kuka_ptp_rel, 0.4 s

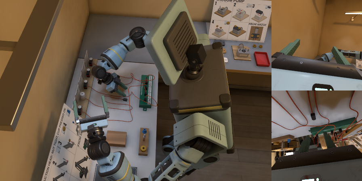R joints 95 35 -99 83 116 -101 51, 386 -208 90, -71 5 -71, -6 -100 -1, 46. L joints 53 30 -9 113 113 -45 135, 503 145 467, 31 -89 34, -94 -35 -6, 110. Torso joints 467. Base. Camera 291 833 1462, 2 -61 -79, -100 -7 3

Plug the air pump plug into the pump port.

R: PTP_REL {A1 -0.32, A2 -0.32, A3 -0.16, A4 -0.71, A5 0.06, A6 -0.11, A7 0.35}
L: PTP_REL {A1 -0.01, A2 -0.02, A3 0.01, A4 -0.05, A5 0.03, A6 -0.03, A7 -0.05}
